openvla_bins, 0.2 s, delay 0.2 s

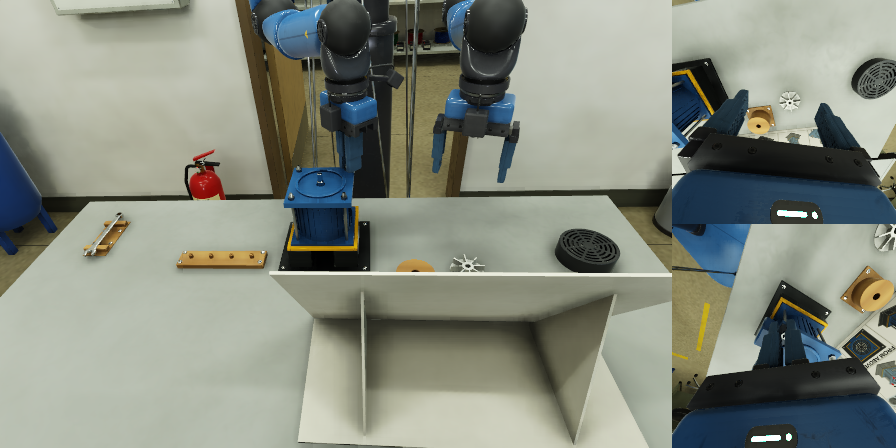R 26 -111 710, 6 77 63, 59 48 -65, 10. L 223 -94 661, 6 78 63, 92 20 -33, 94. Camera 525, -6 -78 -63

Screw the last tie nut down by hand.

127 128 127 129 156 151 27 128 128 128 128 128 128 255
